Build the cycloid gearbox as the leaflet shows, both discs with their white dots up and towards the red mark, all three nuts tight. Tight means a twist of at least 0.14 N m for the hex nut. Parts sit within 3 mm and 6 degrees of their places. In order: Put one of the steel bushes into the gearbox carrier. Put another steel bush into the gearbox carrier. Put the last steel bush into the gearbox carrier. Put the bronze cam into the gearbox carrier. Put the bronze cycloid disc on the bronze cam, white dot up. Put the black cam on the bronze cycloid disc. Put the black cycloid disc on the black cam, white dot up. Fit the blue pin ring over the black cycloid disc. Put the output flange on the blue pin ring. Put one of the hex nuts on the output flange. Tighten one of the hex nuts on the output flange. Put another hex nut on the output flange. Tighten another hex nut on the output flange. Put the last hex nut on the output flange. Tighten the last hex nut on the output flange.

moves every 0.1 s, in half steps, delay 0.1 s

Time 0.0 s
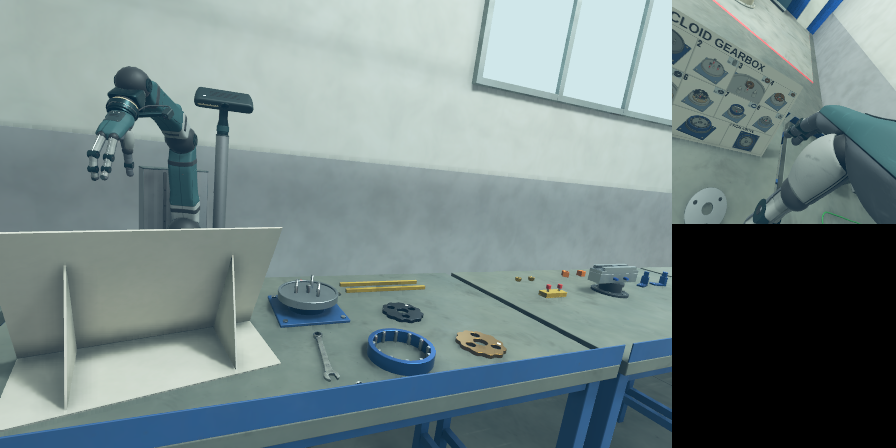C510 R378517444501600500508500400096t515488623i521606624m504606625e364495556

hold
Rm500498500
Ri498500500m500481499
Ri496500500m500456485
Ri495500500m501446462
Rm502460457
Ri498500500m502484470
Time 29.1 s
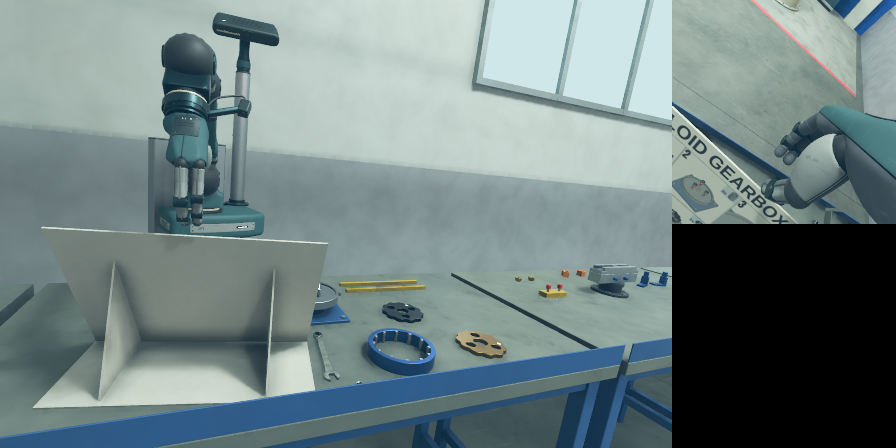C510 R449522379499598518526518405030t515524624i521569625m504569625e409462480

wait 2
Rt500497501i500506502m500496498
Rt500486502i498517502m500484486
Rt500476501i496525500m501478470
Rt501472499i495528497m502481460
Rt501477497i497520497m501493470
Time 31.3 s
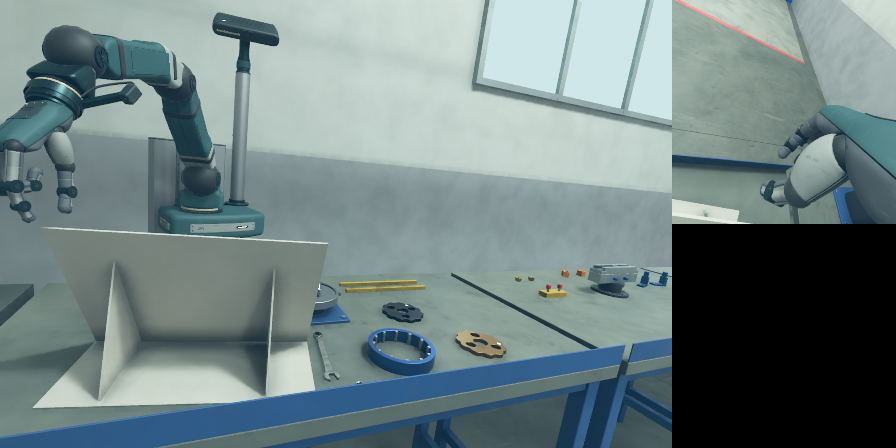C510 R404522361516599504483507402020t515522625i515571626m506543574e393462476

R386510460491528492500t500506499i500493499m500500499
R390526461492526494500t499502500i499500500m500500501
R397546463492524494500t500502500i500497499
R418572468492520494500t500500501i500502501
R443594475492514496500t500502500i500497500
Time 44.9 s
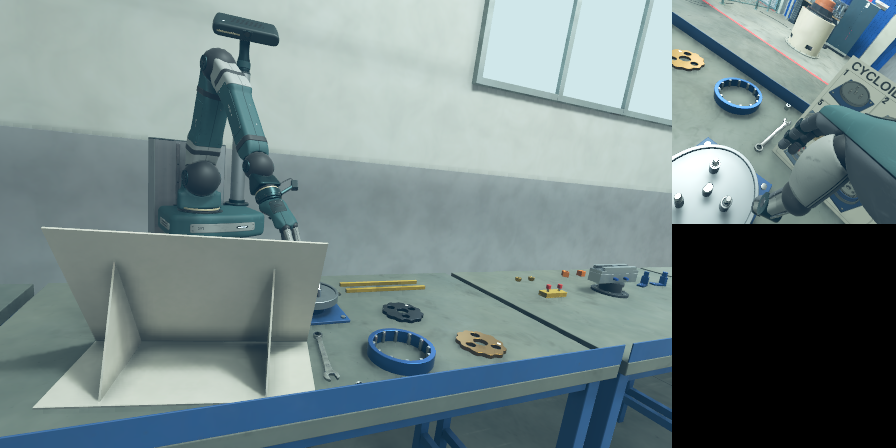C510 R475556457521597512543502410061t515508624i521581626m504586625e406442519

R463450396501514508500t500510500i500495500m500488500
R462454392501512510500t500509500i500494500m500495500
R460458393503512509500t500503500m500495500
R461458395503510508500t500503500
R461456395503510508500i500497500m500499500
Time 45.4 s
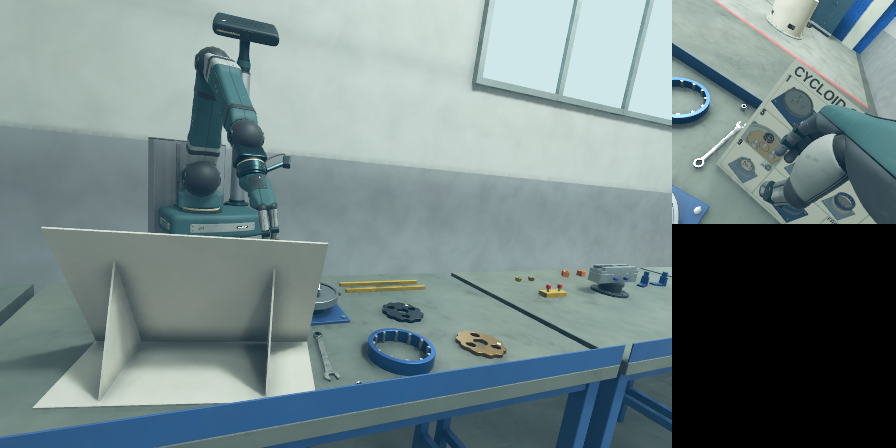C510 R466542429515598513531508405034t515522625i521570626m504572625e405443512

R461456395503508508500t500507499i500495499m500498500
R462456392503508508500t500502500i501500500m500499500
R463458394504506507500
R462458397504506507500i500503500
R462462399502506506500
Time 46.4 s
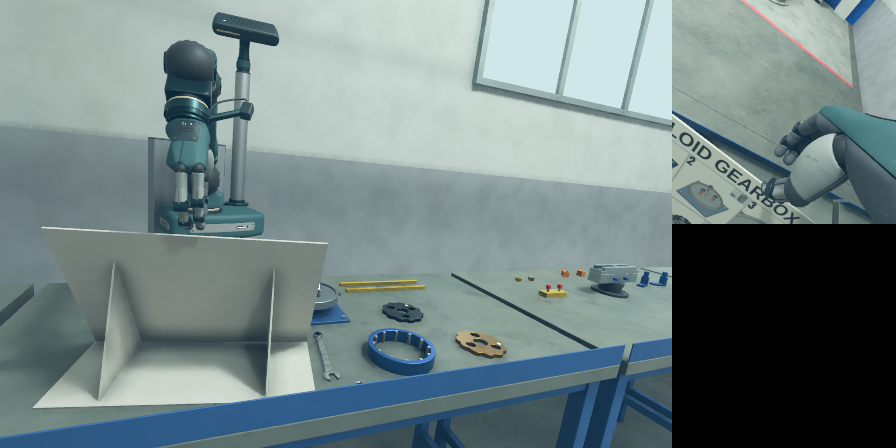C510 R449524379505598519519517403029t515525625i521569625m504569625e409461481

hold
hold
R498514507
R497528516
R497534522
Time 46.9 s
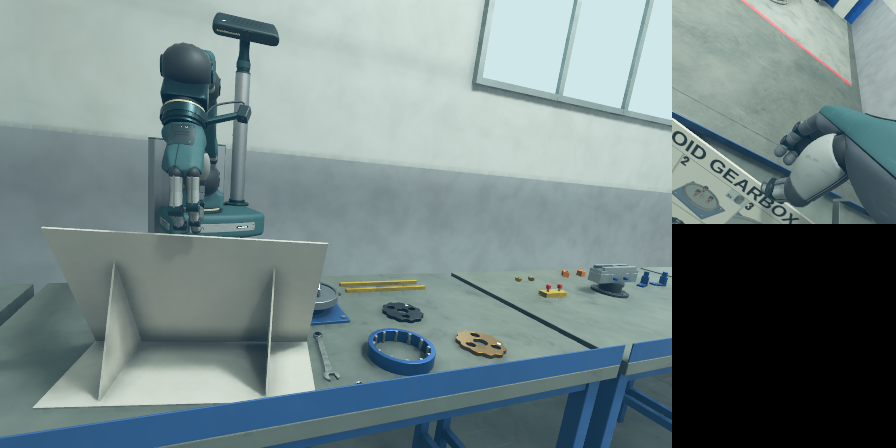C510 R448526380505598519518518403029t515525625i521569625m504569625e409461480

R497536522500498500500
R498534520
R497528516
R497516509
hold
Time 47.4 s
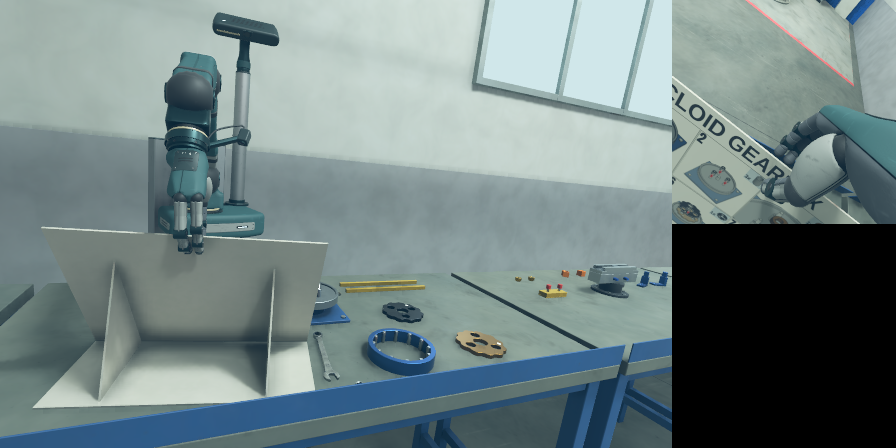C510 R448534384505598519519517403029t515525625i521569625m504569625e408458484

hold
R500500500
Rt500506500i500495500m500495500
hold
Rt500506500i500495500m500495500
Rt500505500i500495500m500495500
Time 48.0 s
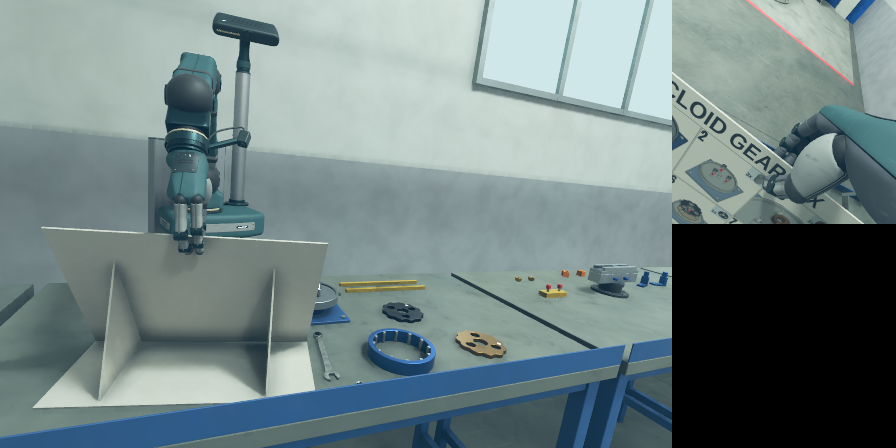C510 R448535385505598519519517403020t515529625i521565625m504565625e408458484

Rt500505500i500495500m500495500
Rt500505500i500495500m500495500
Rt500505500i500495500m500495500
Rt500505500i500495500m500495500
Rt500501500i500495500m500495500
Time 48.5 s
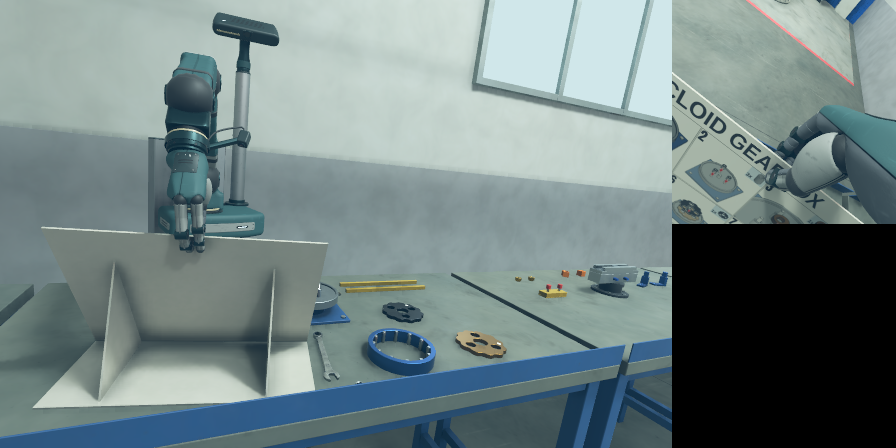C510 R448535385505598519519517403006t515536625i521558626m504557625e408458484

Ri500494500m500495500
Rt500503499i500498500m500500499
Rt501514496i500494497m500498498
Rt502525490i499488493m500494496
Rt503530486i499482491m501491496
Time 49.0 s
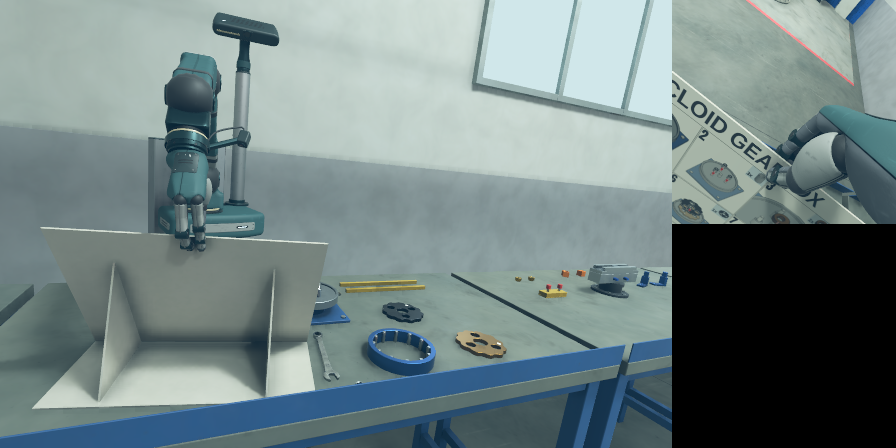C510 R448535385505598519519518403000t515540624i521554625m504554625e408458484

Rt503527487m501490495
R501498502i500481491
R498492513
R496486525
R492482534
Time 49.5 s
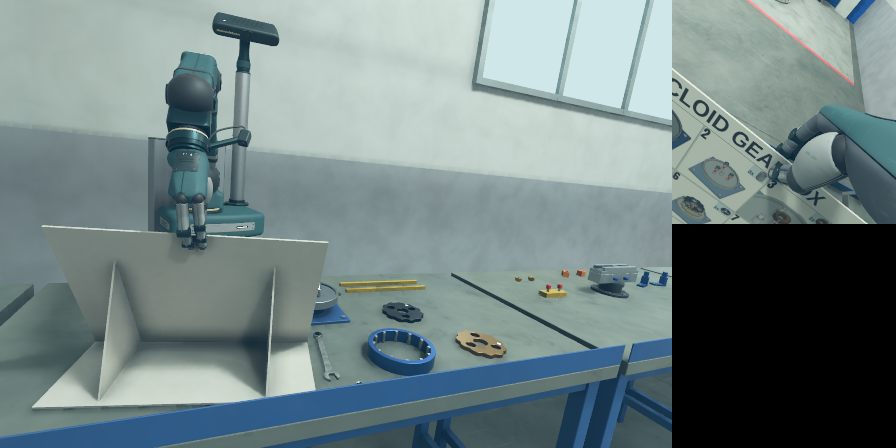C510 R447534387505598519519518403000t515542624i522554625m504554625e408457485

R491480537
R492480539
R494480540
R494480540
R492478540500500500500
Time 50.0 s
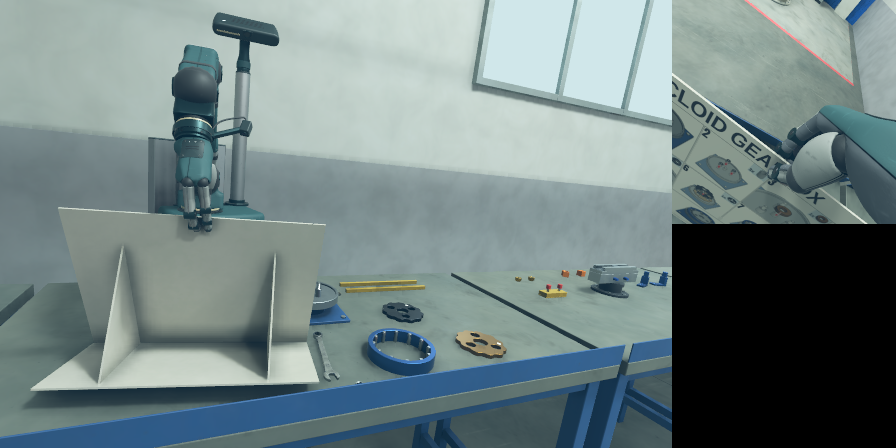C510 R445529397505598518519517403000t516541624i523553625m504554625e405450494

R493468536
R493456530
R485456518499492504500
R472462509495482510500
R458476506493472517500
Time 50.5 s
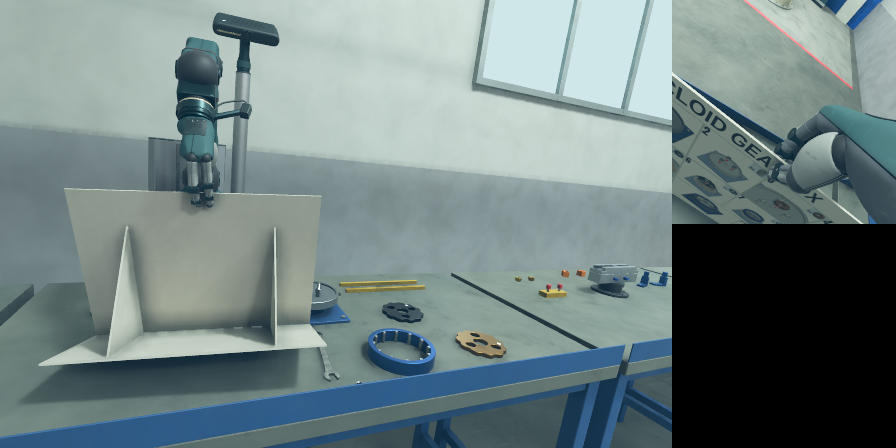C510 R442520404502598517523516404000t516541624i523552625m504554625e402445503

R447490505490464522500
R443498506491462524500
R441498507491464524500
R446498508492468521500
R453502505494472519500
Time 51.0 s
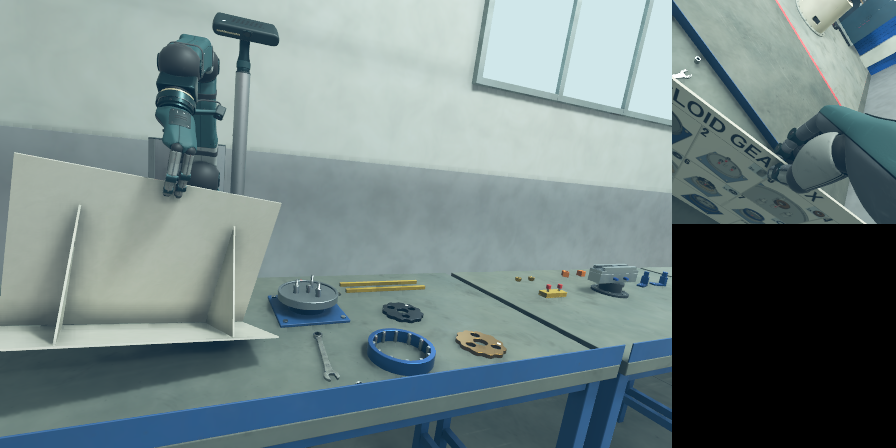C510 R427518406479598505550516415000t516541624i523552625m504554625e398443509

R467518503494480515500t504527487i497483492m500489494
R479532501496488508500
R487530500
R496524499
R502520493
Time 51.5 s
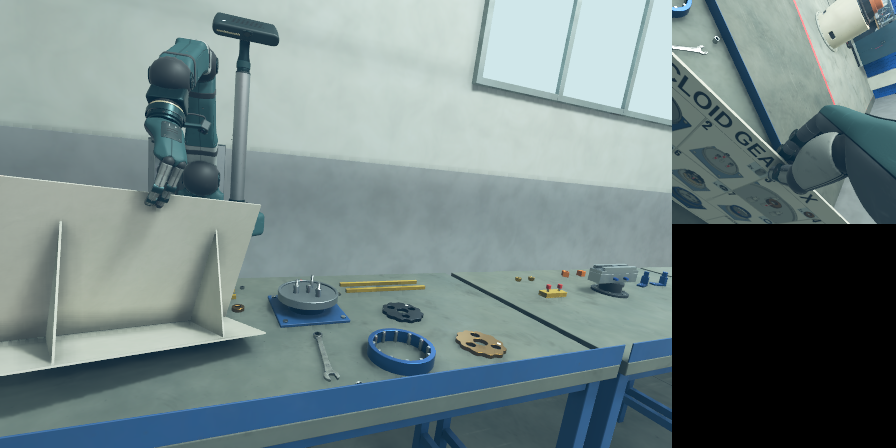C510 R420524406470595499559517421000t515541624i520552625m503554625e396442510

R508518485
R512516479
R515512476
R515510474500500500500i500484492m502488493
R515510474
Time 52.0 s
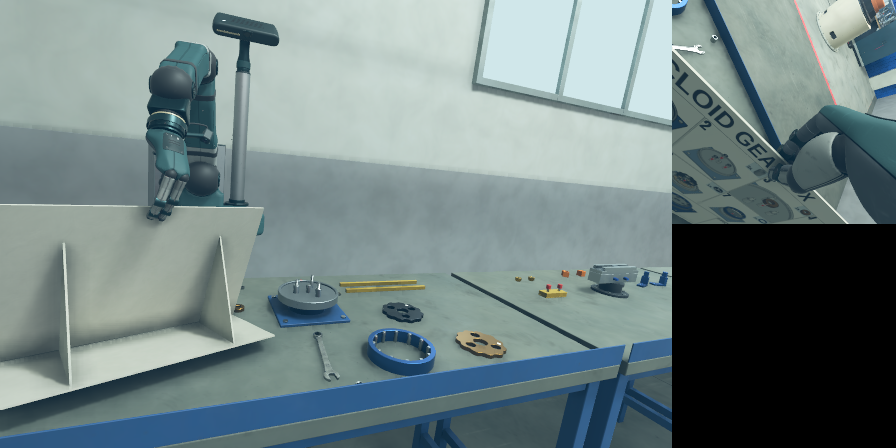C510 R424528401471596499559517421000t514541624i520552625m502554625e398445504

R515510474499502498500
R515510476
R514510479
R512510479m503487492
R510510480
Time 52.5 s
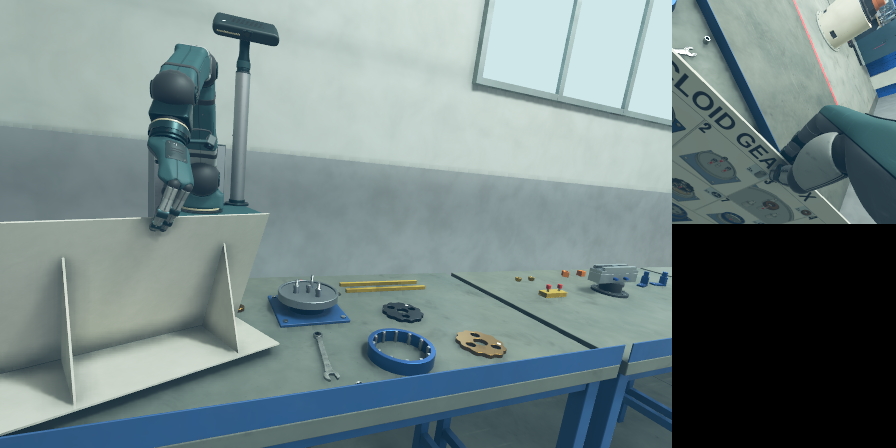C510 R429532395472596500559518421000t513541624i517552624m502555625e401448497

R511510482
R511510482500500500500
R510510484
R505506490
hold
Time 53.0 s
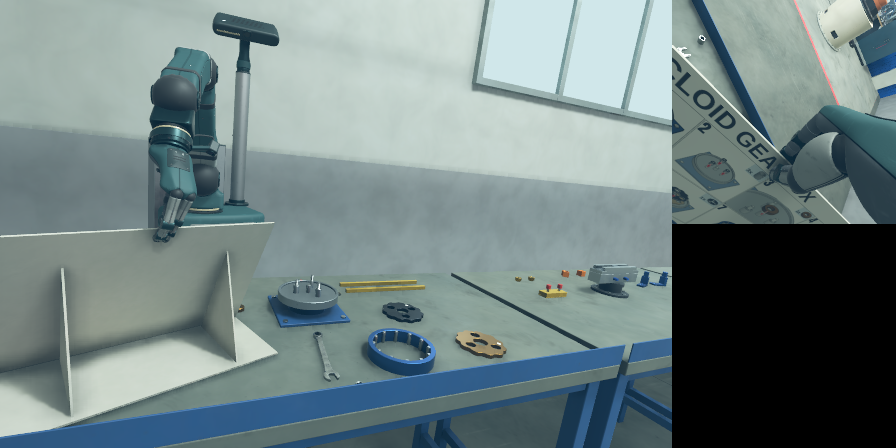C510 R432535390472596501559518421000t513541624i517553624m504555625e403451492

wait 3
Rt503514495i502491496m500493496
Rt501500500i500499500m500499500
Rt500498500i499502500m500502500
Rt500496500i499504500m500504500
Rt501490500i499511500m500508499
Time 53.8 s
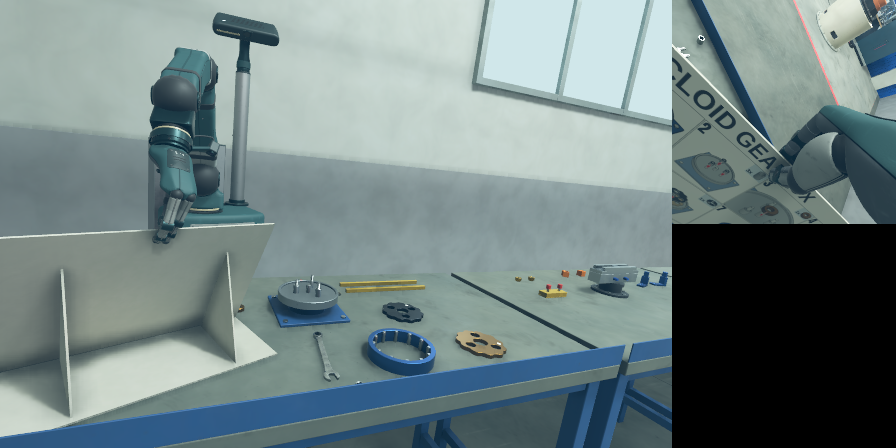C510 R432535390472596501559518421001t513539624i517554625m504556626e403452491

Rt502485500i501515500m500513500
Rt501489500i503511500m500509499
Rt501494500
Ri503501501m500501500
hold
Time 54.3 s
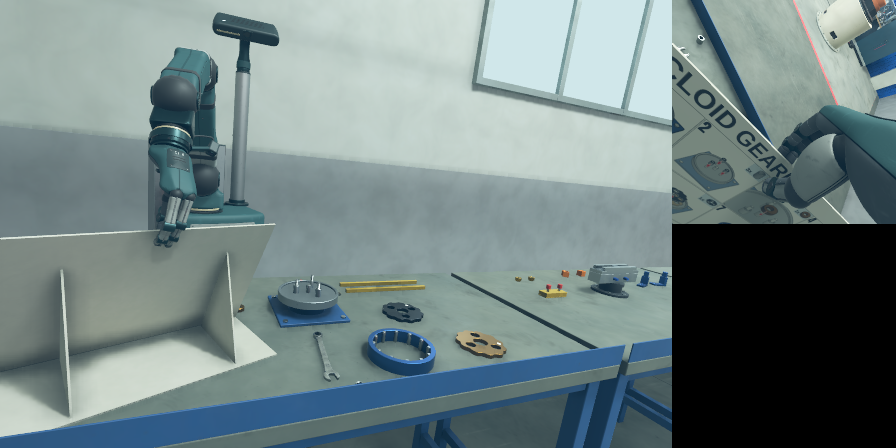C510 R432535390472596500559517421028t514525624i519569625m504569625e403452491

hold
hold
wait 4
R503492497
R507476489
R513462483502502499500
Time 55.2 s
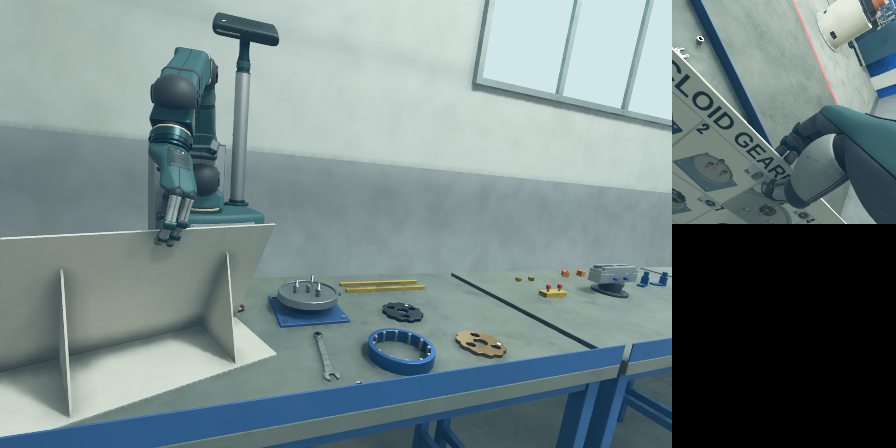C510 R432533390472596500559517421030t515524624i521569626m504570625e403452491

R516454478
R516454478500500500500
R513462483
R509474489500500500500
R504488494
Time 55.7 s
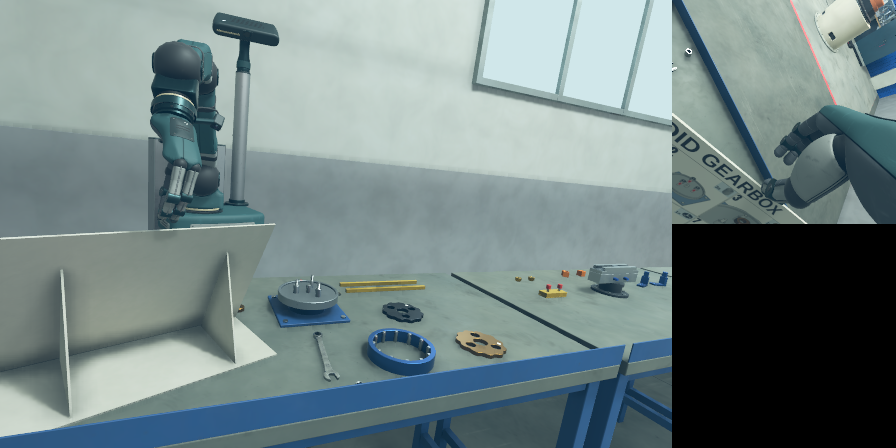C510 R436522385473596501559518421030t515524624i521569626m504570625e404454488

hold
hold
hold
R500492500e500492500
R500480500e500478500
R500466500e500464500
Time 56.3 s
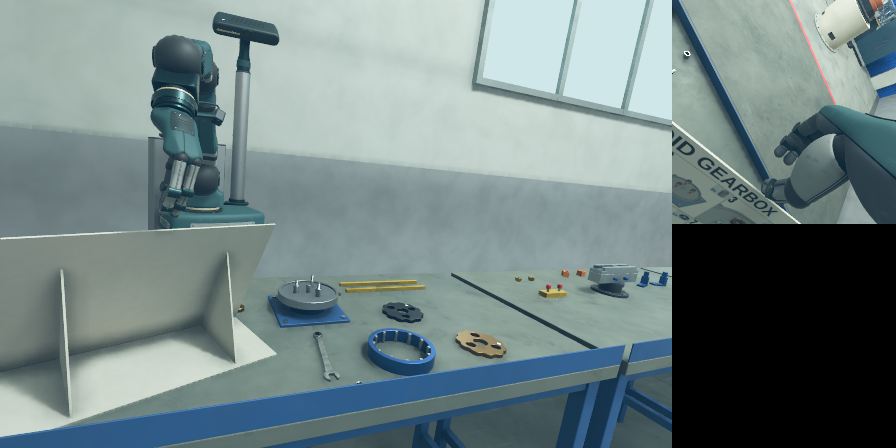C510 R436520384473596501559518421030t515524624i521569626m504570625e405454488

R500456500e500458500
R500446500e499456503
R500448500e499458503
R500456500e501458502
R500460500e500458500
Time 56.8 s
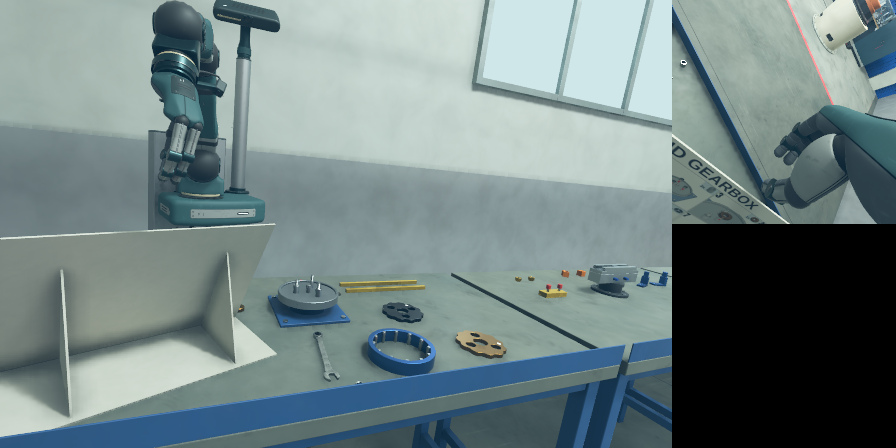C510 R436507384473596501559517421030t515524624i521569626m504570625e405443488

R500458500e500458500
R500460500e500458500
R500458500e500458500
R500458500e501458502
R500458500e501458502
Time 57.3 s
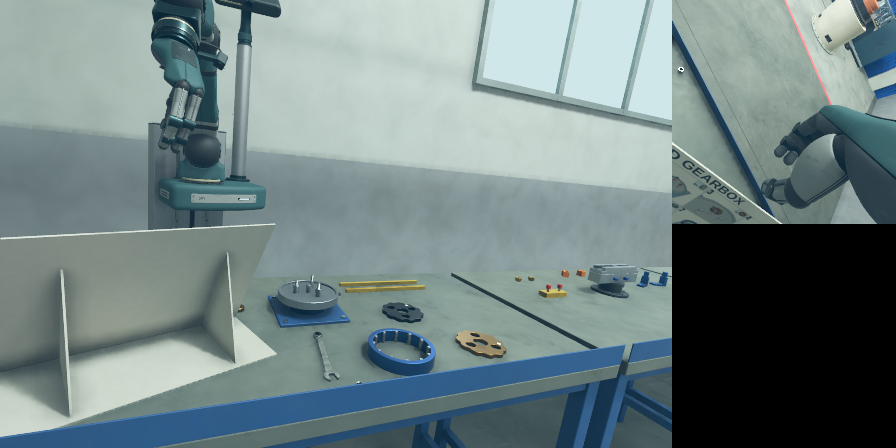C510 R436496384473596501559518421030t515524624i521569626m504570625e405431488

R500464500e500458500
R500476500e500462500
R500490500
hold
hold
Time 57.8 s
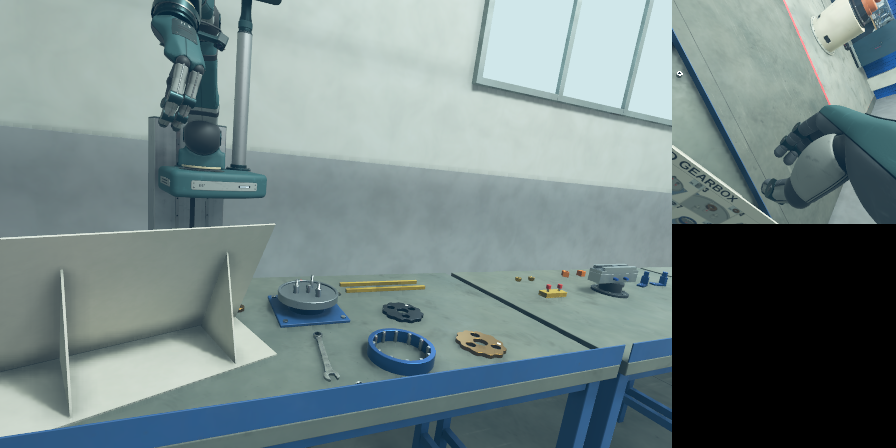C510 R436489384473596502559518421030t515524624i521569626m504570625e405421488

hold
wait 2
B500500504
B500500510
B500500519
B500500527
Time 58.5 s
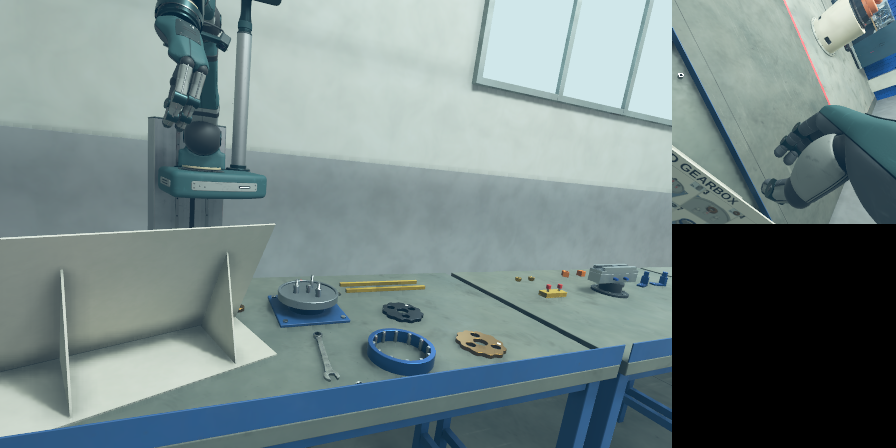C510 R438489385473596501560518422030t515524624i521569626m504570625e405422488

R503498501 B500500535
B500500542
R501500502 B500500549
R501500502 B500500555
B500500561
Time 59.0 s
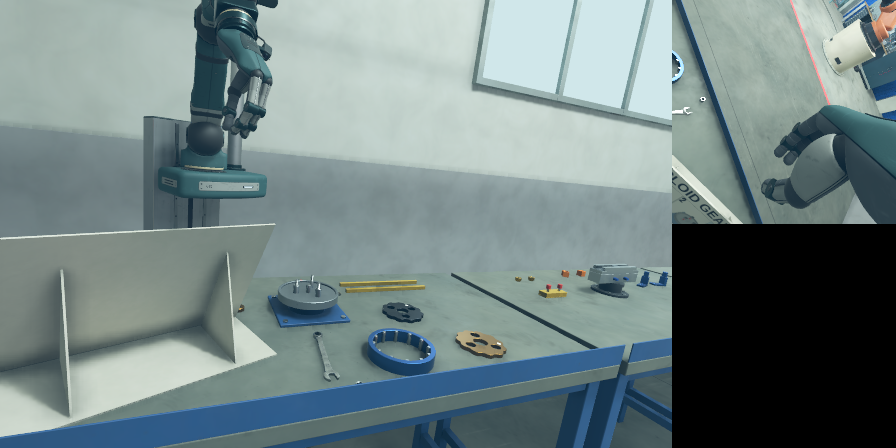C510 R461489395473596497571518431030t515524624i521569626m504570625e413422492

B500500566
B500500570
B500500574
R501500502 B500500578
B500500580
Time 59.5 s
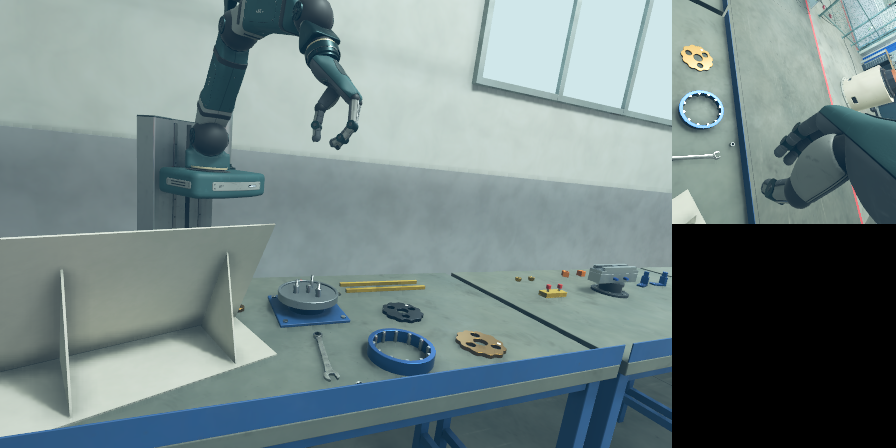C510 R497489420475596491586518452030t515524624i521569626m504570625e426422502

B500500581
B500500582
B500500583
B500500582
B500500580
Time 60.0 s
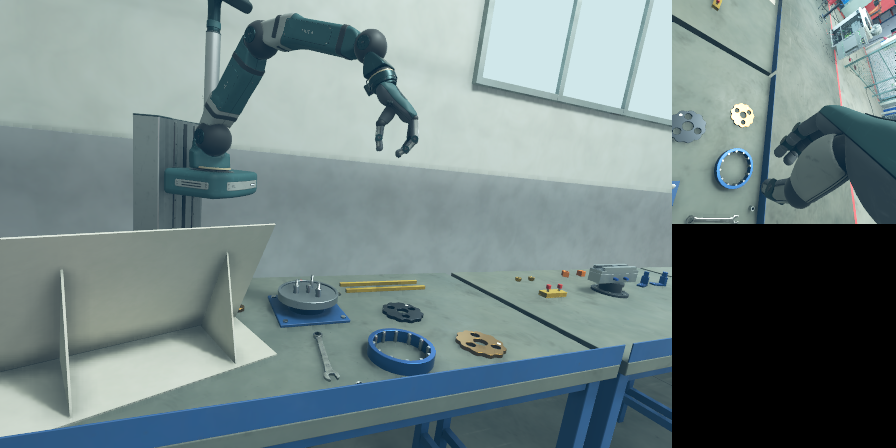C510 R530489462479596484596518480030t515524624i521569626m504570625e438422519

B500500578
B500500574
B500500570
B500500566
B500500560
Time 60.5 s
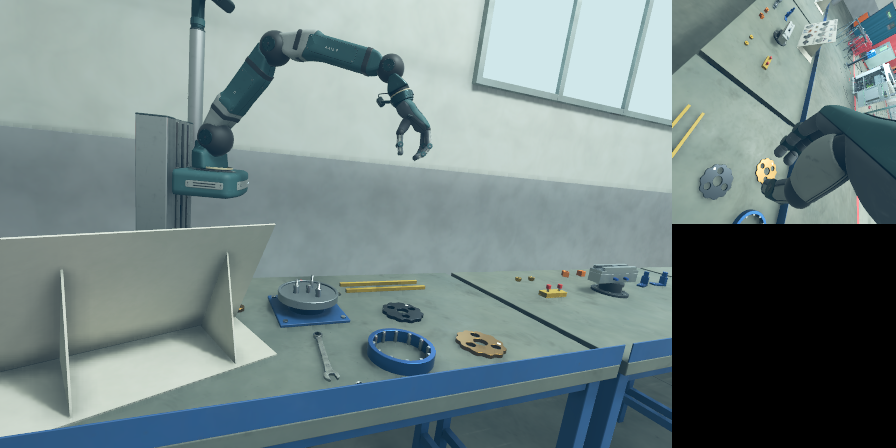C510 R548489509485596478598518509030t515524624i521569626m504570625e443422536

B500500554
B500500547
R501500497 B500500541
B500500534
B500500526
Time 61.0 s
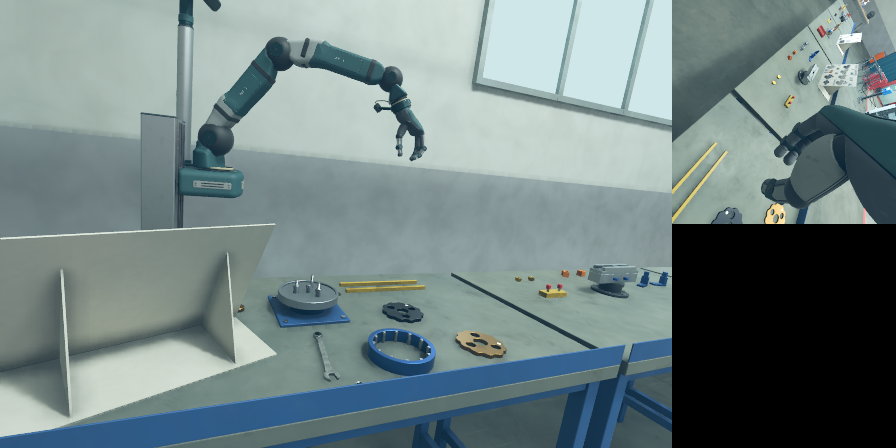C510 R553489542489596475594518528030t515524624i521569626m504570625e444422549

B500500518
R499500498 B500500509
hold
hold
hold
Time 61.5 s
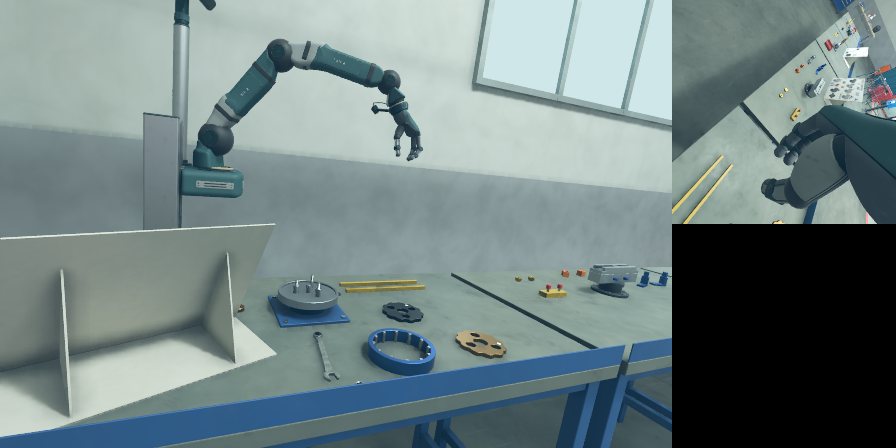C510 R552489552491596475593518533030t515524624i521569626m504570625e444422552

hold
R500500500 B502500500
B507500500
B516500500
B525500499
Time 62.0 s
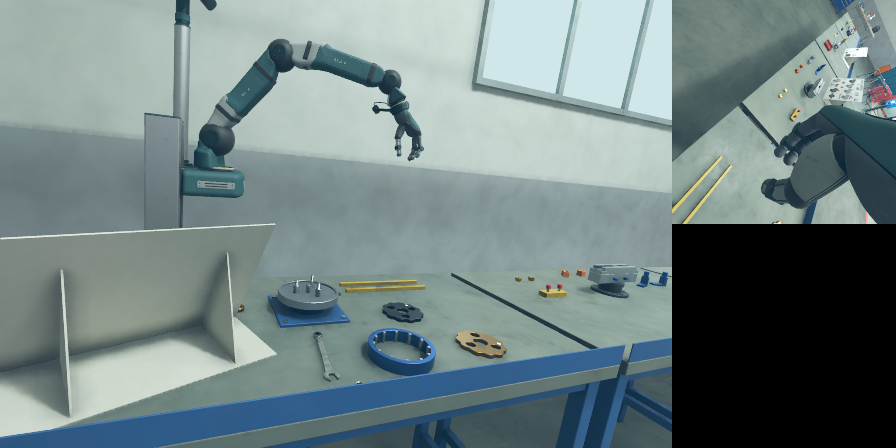C510 R554489552491596475593517533030t515524624i521569626m504570625e445422553

B533500499
B541500499
B548500498
B554500498
B559500498
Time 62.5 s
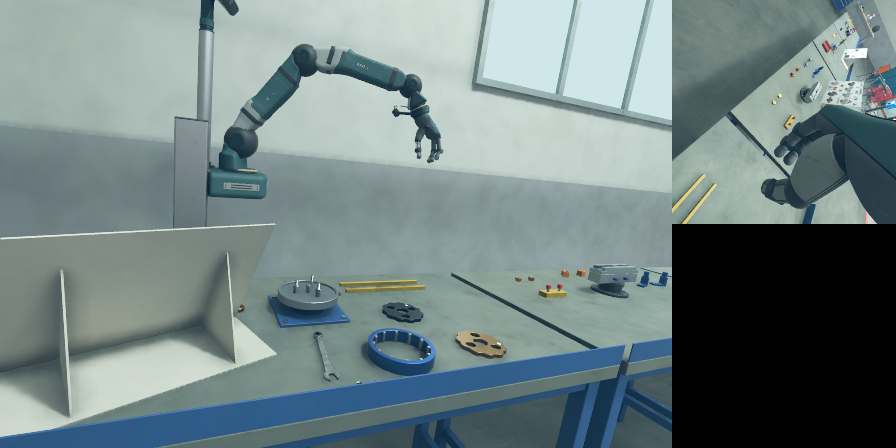C510 R571489559491596475593517533030t515524624i521569626m504570625e463422560

B564500498
B566500497
B569500497
B569500497
B569500498
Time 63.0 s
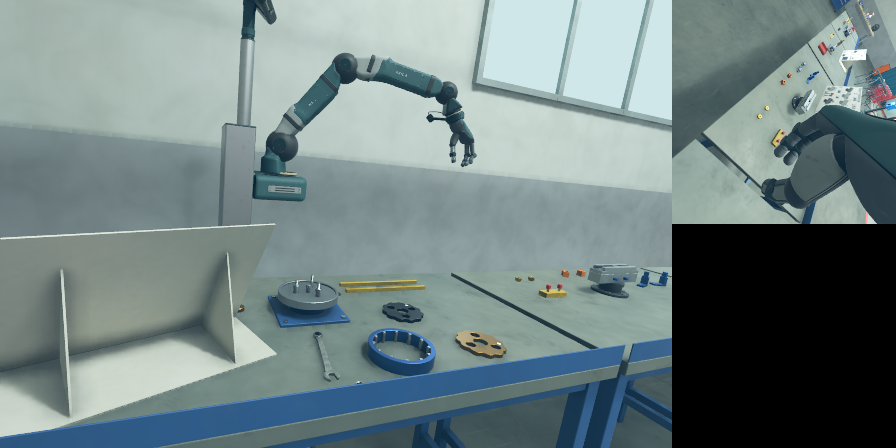C510 R608489571490596475593518532030t515524624i521569626m504570625e496422572

B568500498
B565500498
B560500498
B555500498
B550500498
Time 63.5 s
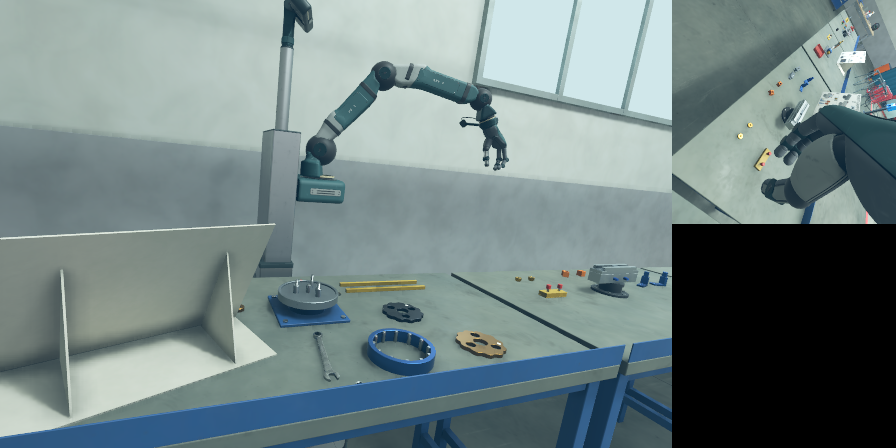C510 R639489582490596475593518532030t515524624i521569626m504570625e530422584

B543500498
B535500498
B527500499
B519500500
B510500500
